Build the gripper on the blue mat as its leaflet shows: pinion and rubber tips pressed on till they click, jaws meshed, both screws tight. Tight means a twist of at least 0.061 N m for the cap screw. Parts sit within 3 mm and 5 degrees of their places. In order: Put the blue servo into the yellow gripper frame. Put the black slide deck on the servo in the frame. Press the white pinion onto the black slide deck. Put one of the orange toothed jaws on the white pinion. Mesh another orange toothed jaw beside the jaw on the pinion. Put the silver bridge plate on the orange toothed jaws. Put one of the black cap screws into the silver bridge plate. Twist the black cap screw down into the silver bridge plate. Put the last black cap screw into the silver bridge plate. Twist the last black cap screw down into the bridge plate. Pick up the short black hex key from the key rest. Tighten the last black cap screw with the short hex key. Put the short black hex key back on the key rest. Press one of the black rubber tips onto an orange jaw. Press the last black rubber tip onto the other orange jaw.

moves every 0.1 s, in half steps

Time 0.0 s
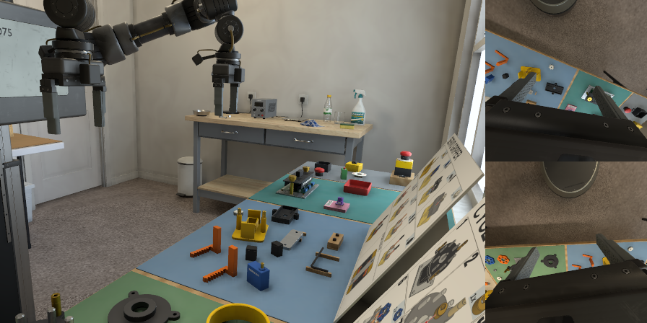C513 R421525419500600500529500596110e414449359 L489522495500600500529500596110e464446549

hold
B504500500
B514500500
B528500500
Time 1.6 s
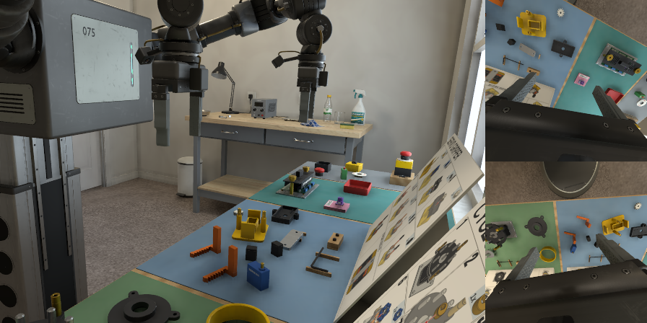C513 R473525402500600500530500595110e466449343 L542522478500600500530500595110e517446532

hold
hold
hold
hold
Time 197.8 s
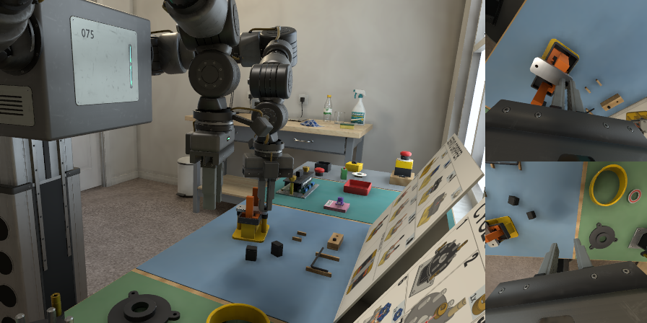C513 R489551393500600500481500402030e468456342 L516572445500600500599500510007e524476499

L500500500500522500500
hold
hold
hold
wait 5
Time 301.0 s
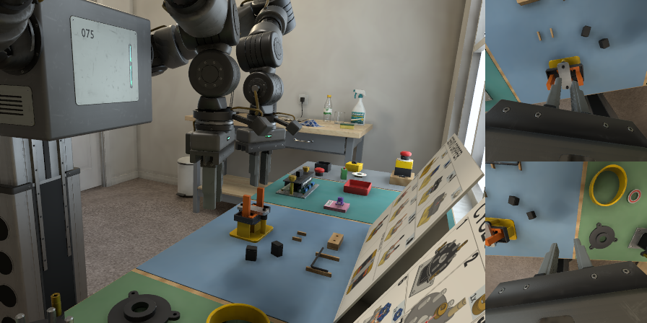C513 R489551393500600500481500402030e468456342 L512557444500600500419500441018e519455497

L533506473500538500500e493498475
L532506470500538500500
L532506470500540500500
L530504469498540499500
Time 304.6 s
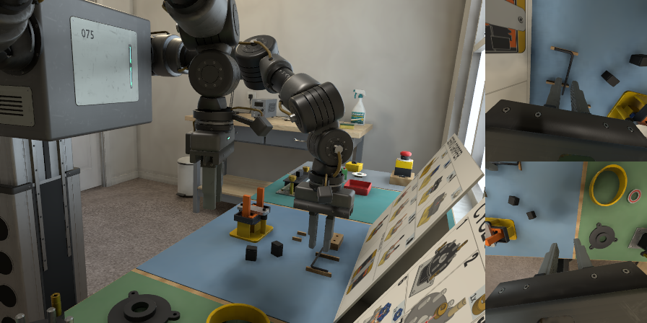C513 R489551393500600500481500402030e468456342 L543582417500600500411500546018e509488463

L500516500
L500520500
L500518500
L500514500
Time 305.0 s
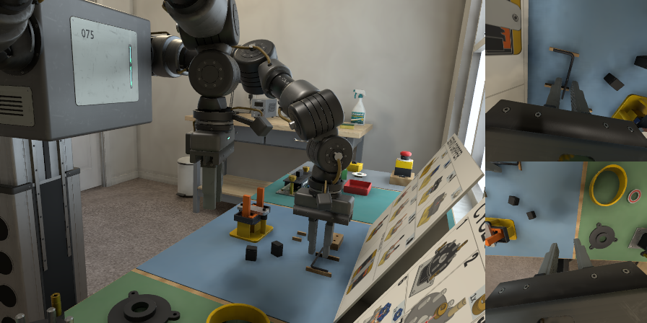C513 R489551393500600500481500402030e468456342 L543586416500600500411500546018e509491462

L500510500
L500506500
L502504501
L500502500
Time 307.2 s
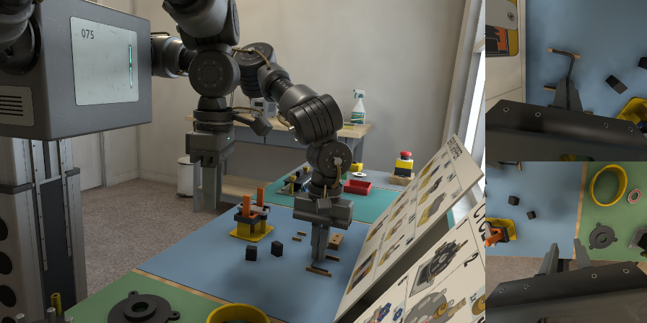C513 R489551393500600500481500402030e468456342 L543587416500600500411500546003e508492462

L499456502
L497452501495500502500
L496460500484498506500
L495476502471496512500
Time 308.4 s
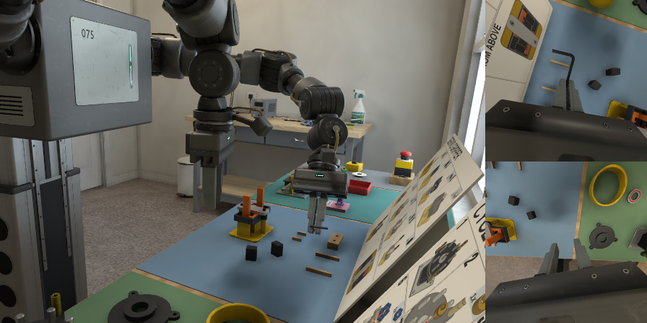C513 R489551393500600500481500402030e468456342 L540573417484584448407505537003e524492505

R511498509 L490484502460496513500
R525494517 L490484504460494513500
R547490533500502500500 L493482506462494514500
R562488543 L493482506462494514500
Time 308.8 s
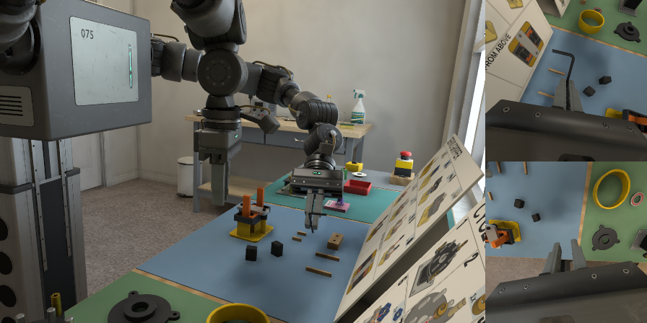C513 R493550396500600500481500402020e470456346 L538570417479566428406505532003e524502520

R569488546 L494482504460496513500
R569488542 L491482505460494513500
R569488542 L491482505462494514500
R567490543 L491480505462494514500
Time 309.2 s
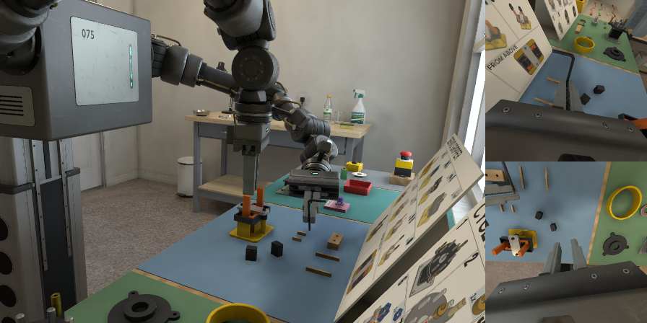C513 R507548405499600500480500402020e476456357 L537567418477544413404504528003e520512530

R568488544 L493480506460496513500
R571488543 L494480508460496513500
R572488541501502498500 L494482508462494514500
R569488542 L492482508463494515500
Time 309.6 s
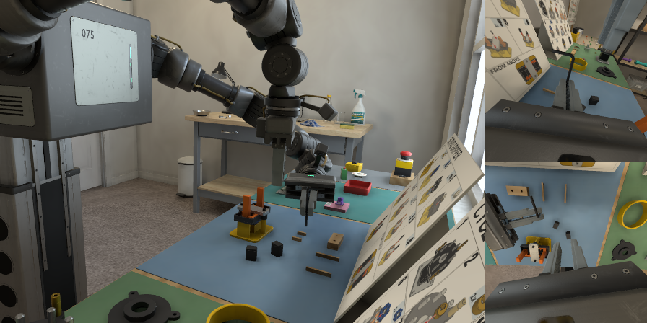C513 R522546414500600500480500402020e481456375 L535562420477515404403502523003e513526536

R567488541 L496486505472496510500
R564488540 L498490504480498507500
R548492531 L499494502488498504500
R533494520 L497498501492498503500
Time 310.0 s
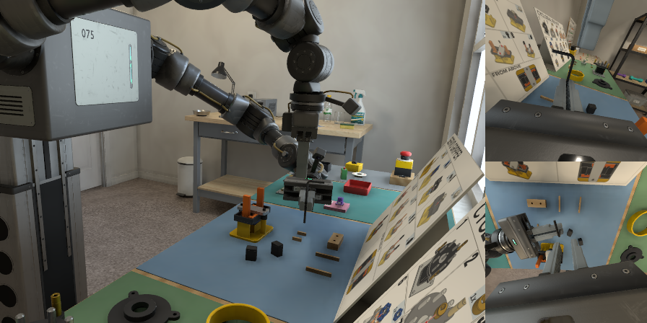C513 R532544421500600501479500402020e483458386 L535561421479502402402500521003e510531537

R518496510 L498498499
R511498505 L498498499497500501500
R506500502
R504500500
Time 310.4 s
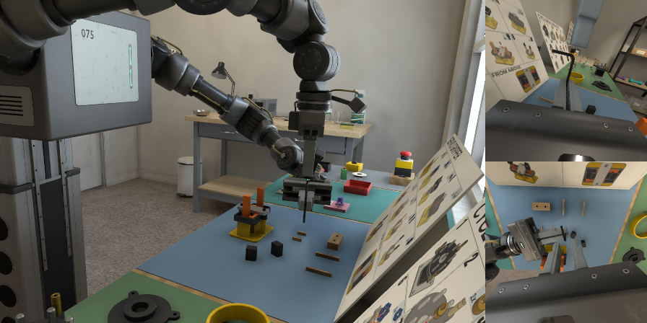C513 R535543422500600501479501402020e483458390 L535560421479500402402500521003e509532537

hold
hold
hold
hold
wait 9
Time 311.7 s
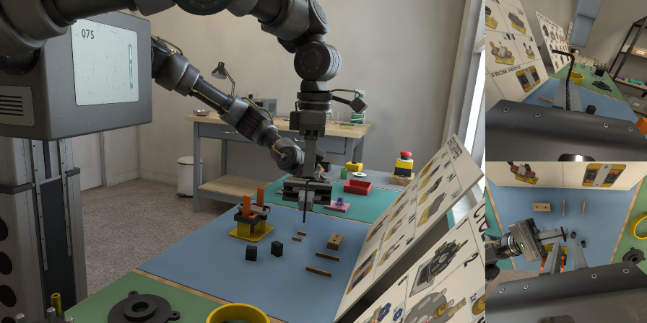C513 R535543422500600501479501402020e483458390 L535560421479500402402500521003e510532537

R500508500
R500518500
R501530503
R501538503
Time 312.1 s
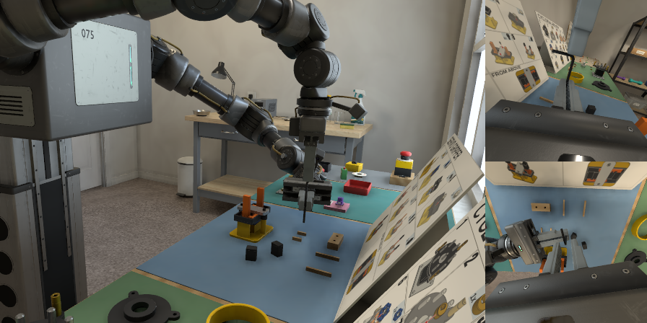C513 R535547422500600501479501402020e484461390 L535560421479500402402500521003e510532537

R501544503
R501546503
R501536503
R499526502
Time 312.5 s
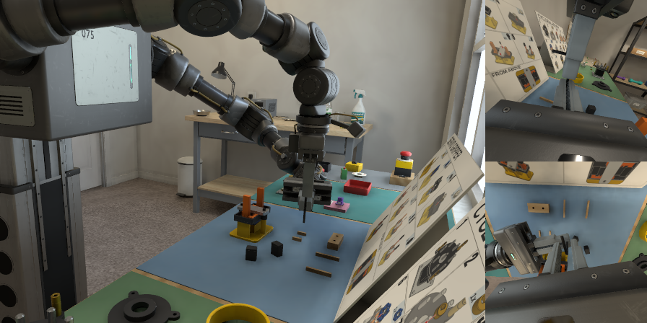C513 R536555423500600501479501402020e485466391 L535560421479500402402500521003e509532537

R499514502
R497510501
hold
R498502499
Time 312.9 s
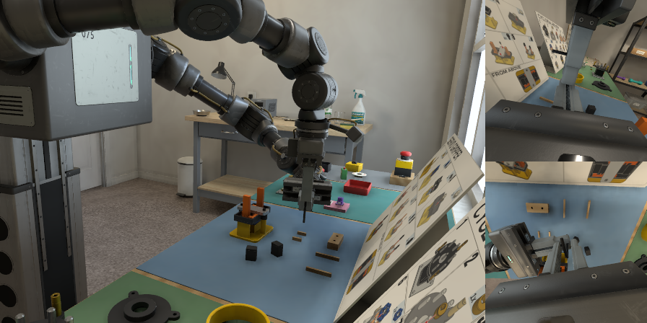C513 R535557423500600501479501402020e485468391 L535560421479500402402500521003e509532537

hold
hold
R500500500
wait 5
R500500500500500500480
hold
hold
hold
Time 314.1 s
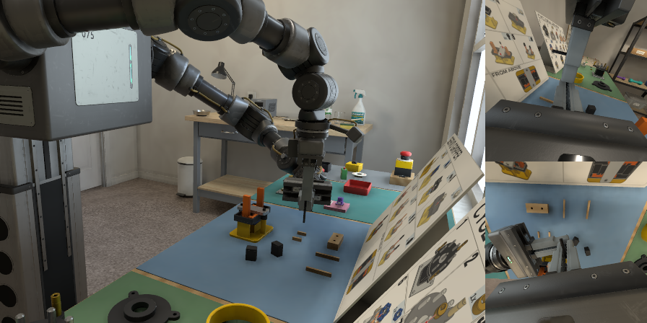C513 R536557423500600500479500402004e485468391 L535560421479500402402500521003e509532537

hold
L499500497
hold
hold
R499498502500500500500
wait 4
L499500497500500500517
hold
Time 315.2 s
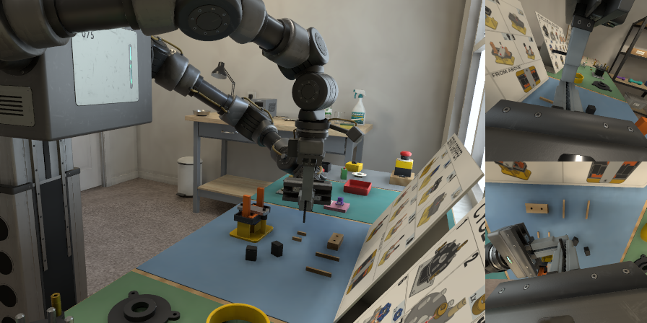C513 R535557422500600500479500402004e485468391 L535560421479499402402500521003e509532537

hold
hold
hold
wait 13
L502500512
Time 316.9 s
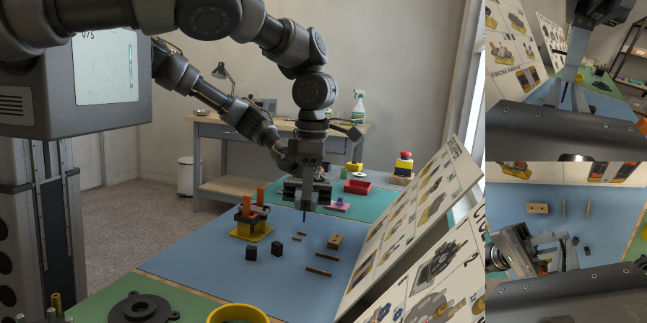C513 R535557423500600500479500402004e485468391 L535560421479500402402500521020e509532537

L507500525
L512500540
L514500549
L515500556
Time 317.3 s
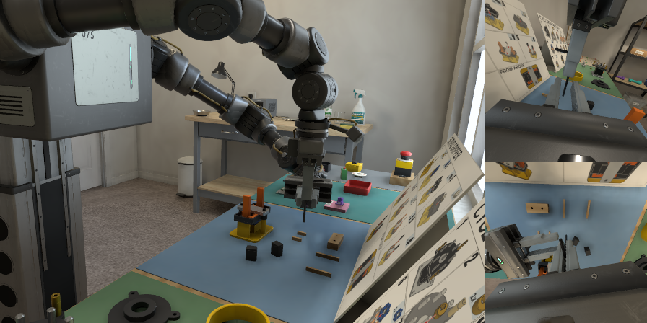C513 R535557423500600500479500402004e485468391 L537560427479500402402500521020e509531541

L513500557
L509498545
L505498530
L502498516
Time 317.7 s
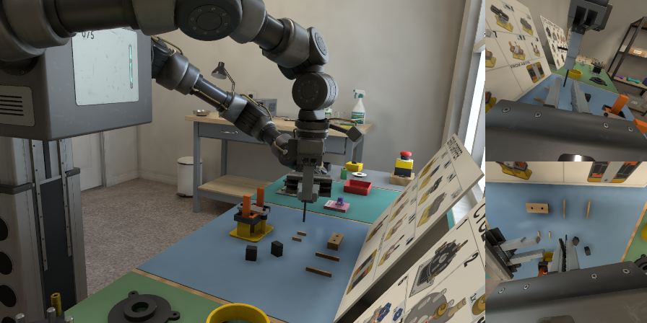C513 R535557423500600500479500402004e485468391 L539560436479500402402500521020e508529547

L500498511
hold
L500500506
hold
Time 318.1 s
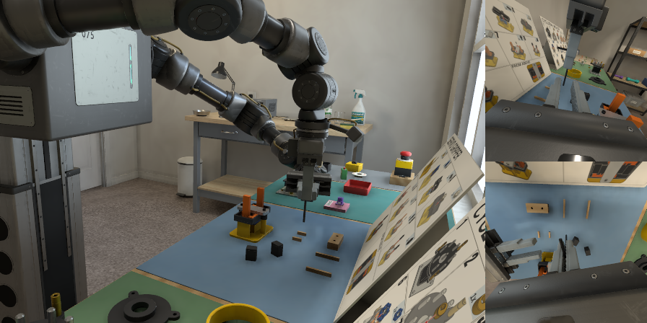C513 R535557423500600500479500402004e485468391 L539560438479500402402500521020e507529548

hold
hold
R493498506500494500500
R486496514500486500500
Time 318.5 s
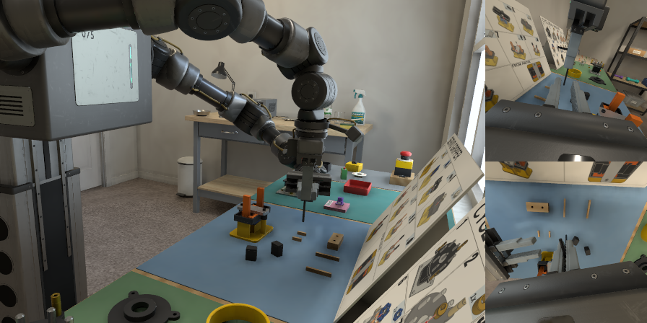C513 R534557424500600500483500401004e485467391 L539560438479500402402500521020e507529548

R475494524500476500500
R465492531500468500500e495472502
R463492537500464500500e495474507
R465492537500464500500e495478511
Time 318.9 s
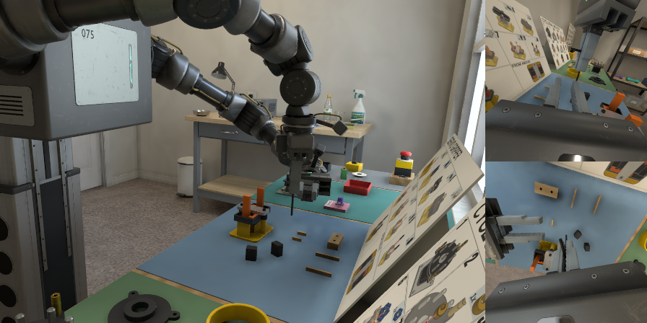C513 R529555429500600500502500400004e484463391 L539560438479500402402500521020e507529548

R466494540500464500500
R467494538500462500500
R465494537501462503500
R466496535501464503500
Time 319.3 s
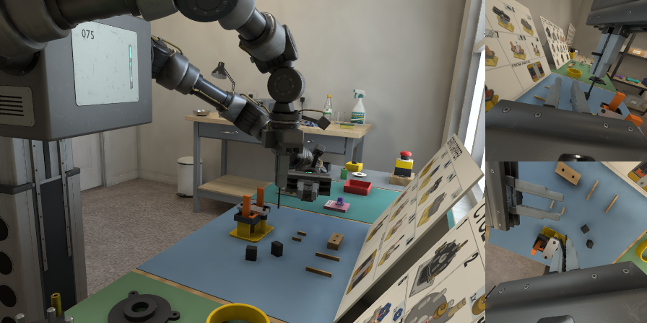C513 R522554437500600500527500404004e484460394 L539560438479500402402500521020e507529548

R467500536500468500500
R470506535500474500500
R478510527500484500500
R486510518
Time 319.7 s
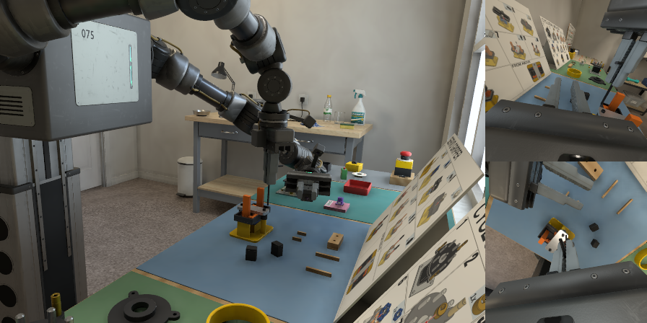C513 R517556443500600500541500409004e483459397 L539560438479500402402500521020e507529548

R492510510500498500500
R495506507
R497504503
hold
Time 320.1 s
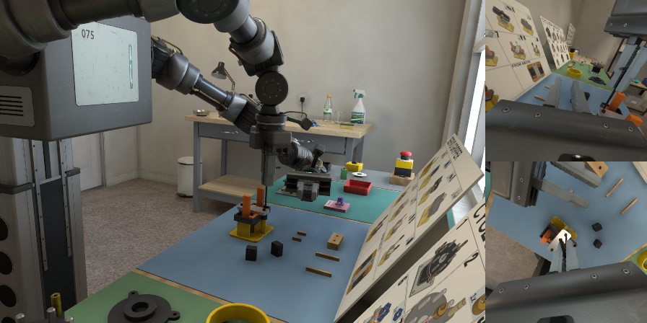C513 R516557444500600500542500409004e483460398 L539560438479500402402500521020e507529548

hold
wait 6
R497500501
R497502503
R497504503
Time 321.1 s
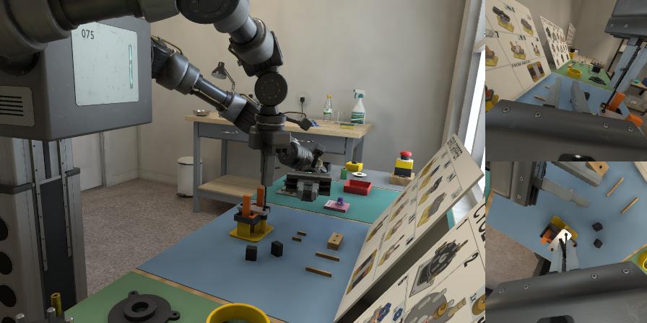C513 R516557444500600500542500409004e483460398 L539560438479500402402500521020e507529548

R497504501
hold
R498502499
hold
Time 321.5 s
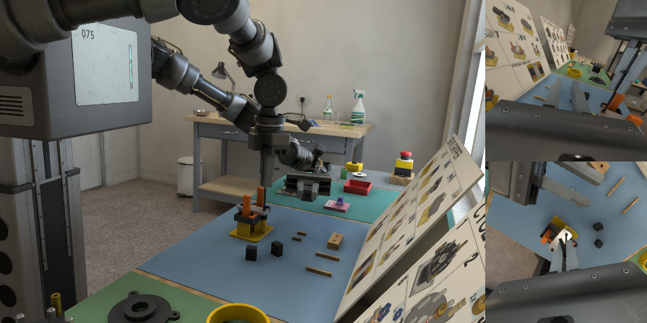C513 R516558444500600500542500409004e484461398 L539560438479500402402500521020e507529548

hold
hold
hold
hold
hold
hold
hold
R500500500
R501502498
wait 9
R499502502
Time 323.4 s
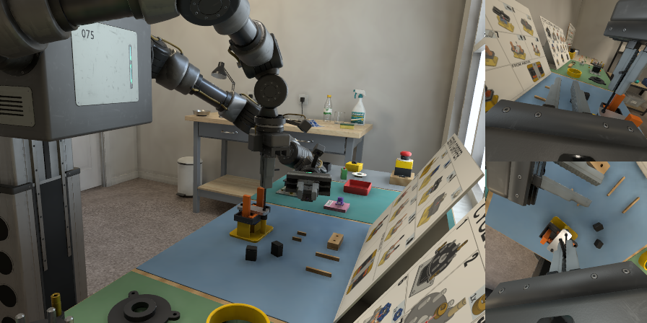C513 R516558444500600500542500409004e484461398 L539560438479500402402500521020e507529548

hold
R500504500
hold
hold
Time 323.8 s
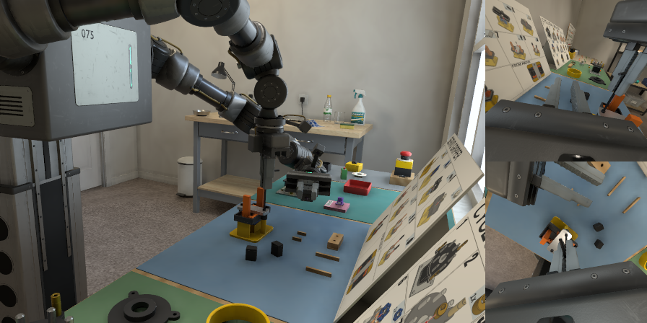C513 R516559444500600500542500409004e484462399 L539560438479500402402500521020e507529548

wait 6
R500502500
hold
R498504499
hold
hold
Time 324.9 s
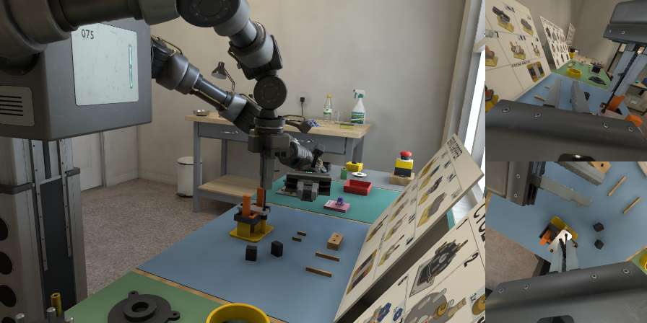C513 R516559444500600500542500409004e484462398 L539560438479500402402500521020e507529548

hold
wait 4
R500504500500508500500
R501504498500518500500
R501502498500526500500
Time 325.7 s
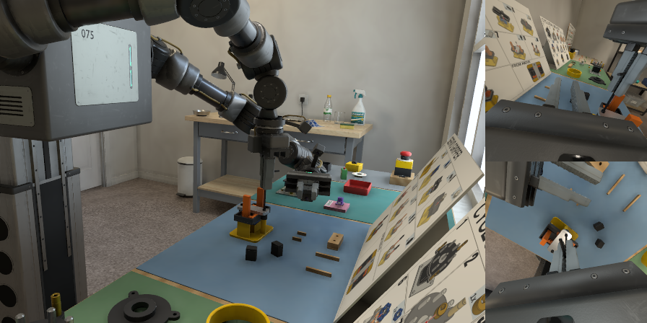C513 R516559444500600500537500407004e484462398 L539560438479500402402500521020e507529548

R501502498500526500500
R502502501500516500500
R500502500500508500500
hold
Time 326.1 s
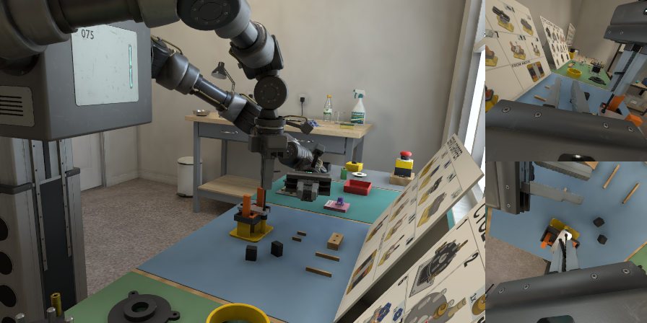C513 R516559444500600500526500403004e484463398 L539560438479500402402500521020e507529548

hold
hold
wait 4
R500502500500510500500
R500502500500520500500
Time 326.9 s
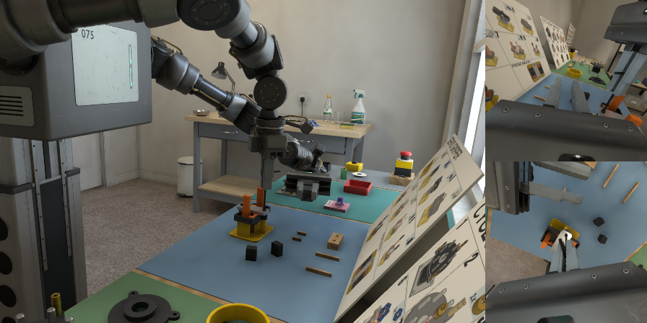C513 R516559444500600500524500403004e484463398 L539560438479500402402500521020e507529548

R500502500500526500500
R500502500500526500500
hold
hold
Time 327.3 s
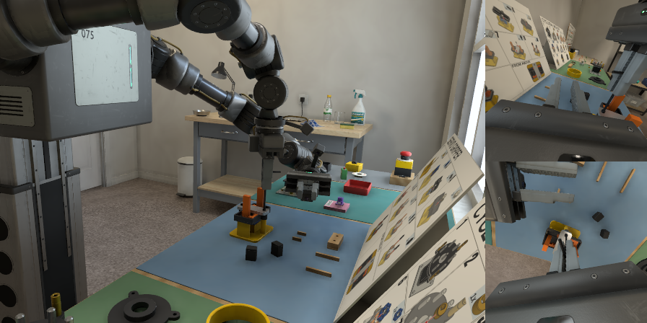C513 R516559444500600500510500400004e484464397 L539560438479500402402500521020e507529548

R501502503
hold
hold
hold
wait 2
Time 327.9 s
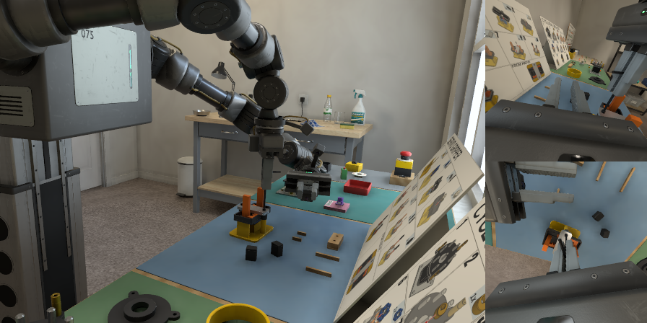C513 R516559444500600500509500400004e484465398 L539560438479500402402500521020e507529548

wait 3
R500502500501512498500
R500502500501522498500
R502502501501526498500
R502502501500526500500
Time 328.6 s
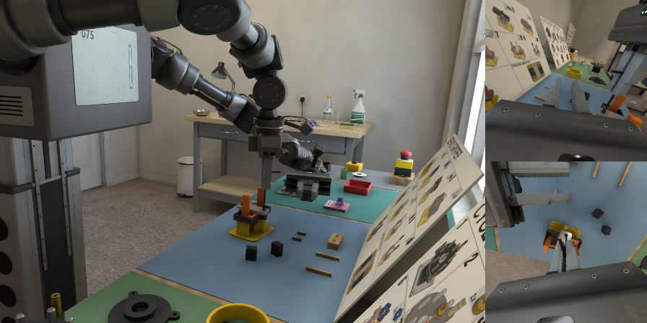C513 R516559444500600500499500400004e485465397 L539560438479500402402500521020e507529548

hold
hold
hold
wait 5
R503502499500498500500
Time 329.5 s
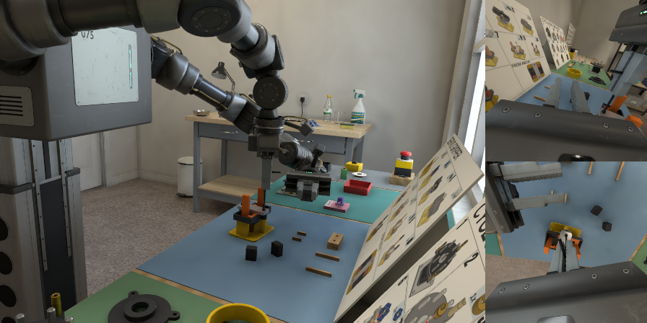C513 R516559444500600500492500400004e485466397 L539560438479500402402500521020e507529548

R503502499500494500500
R500500500
R500496500
R500492500
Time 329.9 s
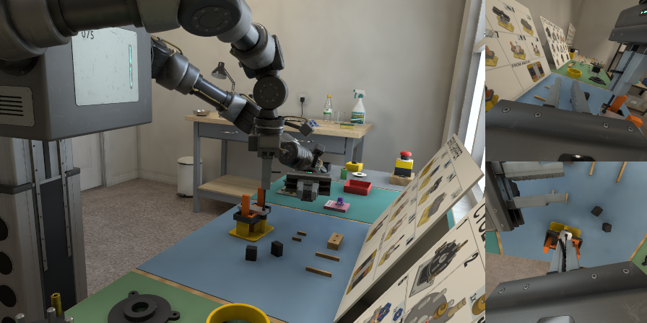C513 R516559444500600500495500400004e485466397 L539560438479500402402500521020e507529548

R501488498
R501484498
R501482498
hold
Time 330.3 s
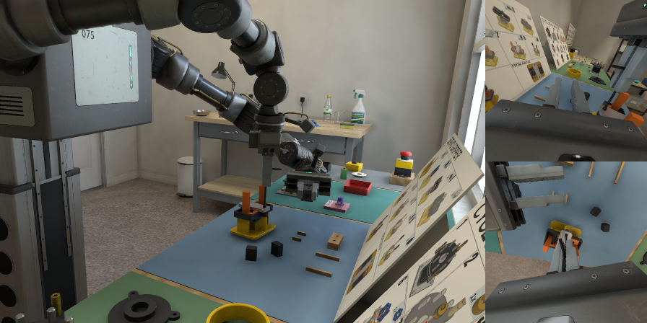C513 R516557444500600500495500400004e484464397 L539560438479500402402500521020e507529548

hold
hold
hold
hold
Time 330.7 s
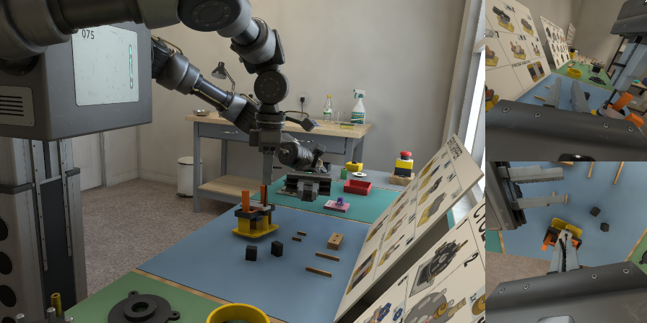C513 R516556444500600500495500400004e484464397 L539560438479500402402500521020e507529548

hold
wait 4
R499498502502498501500
R494498504502492501500
R490500509500486500500
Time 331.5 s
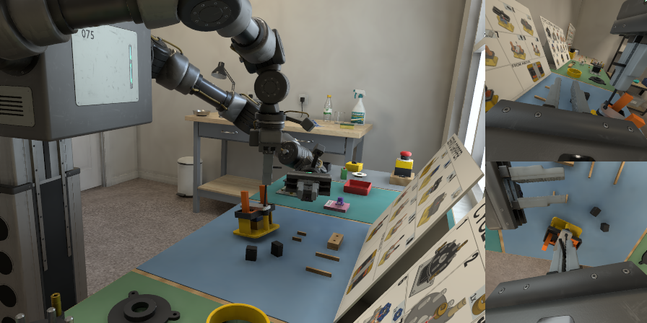C513 R516556444500600500496500400004e484464396 L539560438479500402402500521020e507529548

R481500514501476498500
R473502519502466501500
R467504521501462503500
R469502517501462503500e496486514
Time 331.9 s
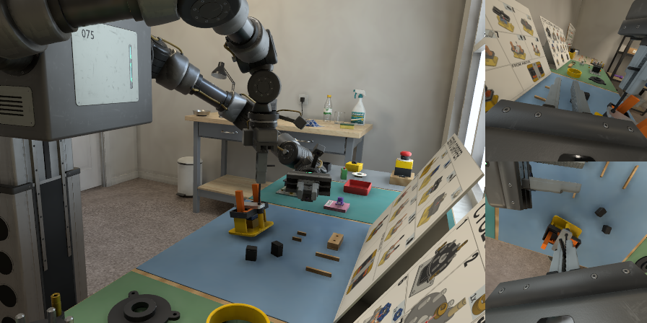C513 R512556447500600500516500401004e484462397 L539560438479500402402500521020e507529548

R471500518500462500500
R468500519500462500500
R470500520500462500500
R473502517501464503500
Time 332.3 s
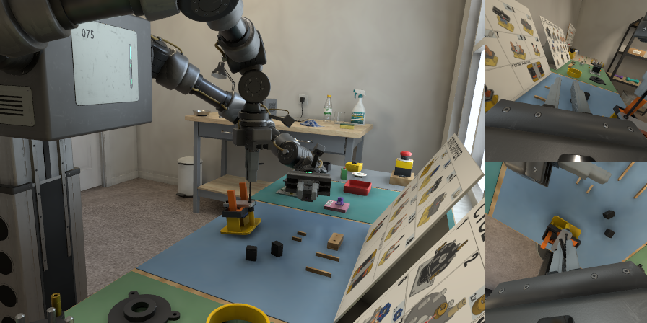C513 R506556451501600500543500410004e483459400 L539560438479500402402500521020e507529548

R480502511501472503500
R485504505499482502500
R490502502500490500500
R492502503500494500500
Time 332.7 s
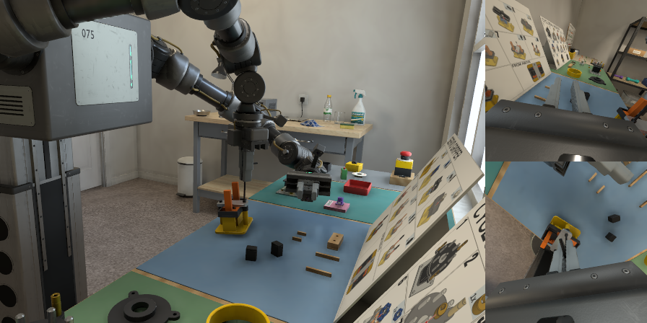C513 R504557452500600500553500415004e483459401 L539560438479500402402500521020e507529548

hold
R495502502499498502500
hold
hold
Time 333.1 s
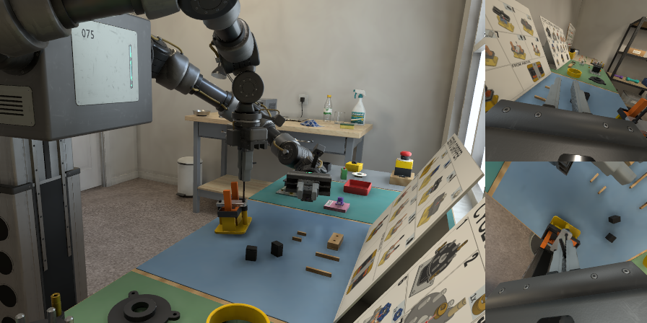C513 R503557453500600500554500416004e483459402 L539560438479500402402500521020e507529548

hold
hold
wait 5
R501500498
R503502499
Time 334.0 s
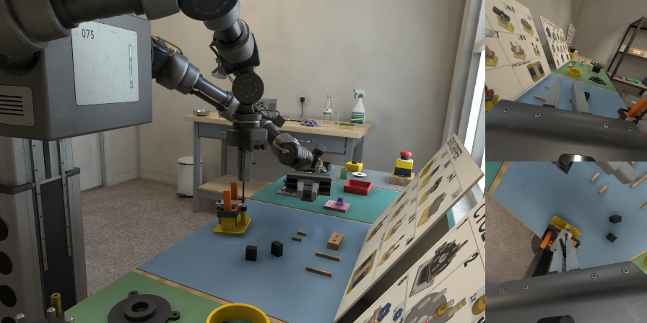C513 R503557453500600500554500416004e483459402 L539560438479500402402500521020e507529548

R506504496
R509504495
R513502495
R514498493
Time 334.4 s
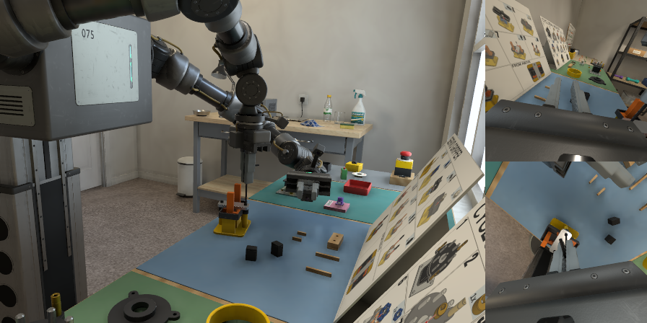C513 R505558452500600500554500416004e483460401 L539560438479500402402500521020e507529548

R514498493
R515498491
R514500493
R514502493
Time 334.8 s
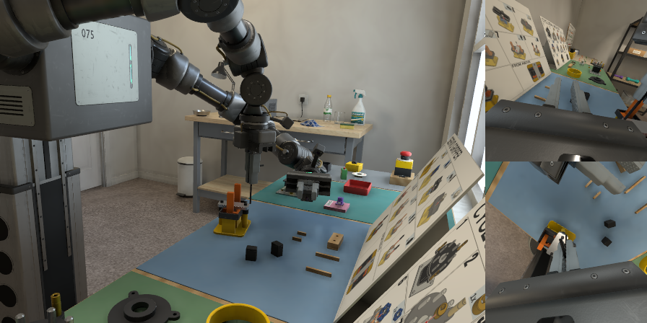C513 R508558450500600500554500416004e483460401 L539560438479500402402500521020e507529548

R514502493
R512502492
R513500490
R515500491
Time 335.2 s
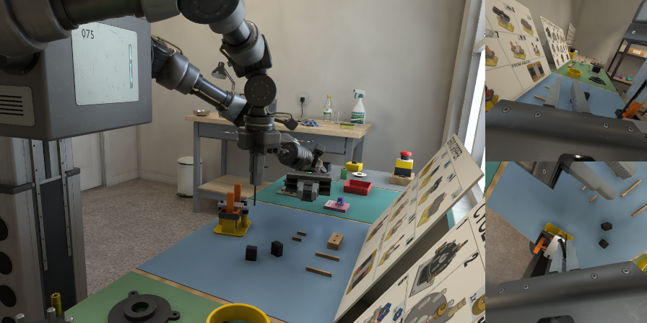C513 R511558448500600500554500416004e483460400 L539560438479500402402500521020e507529548

R514500493
R513502495
R511502494
R514500493
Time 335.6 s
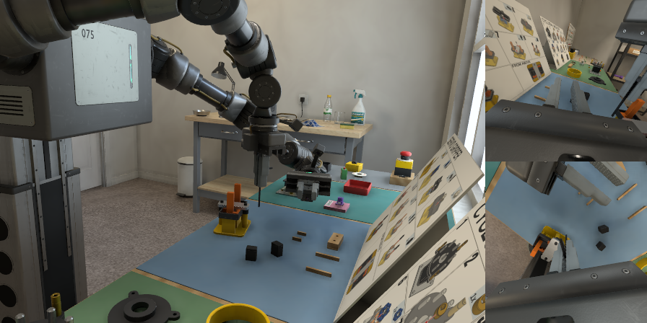C513 R513558447500600500554500416004e483461401 L539560438479500402402500521020e507529548

R512500492
R512500492
R509502495
R507504499
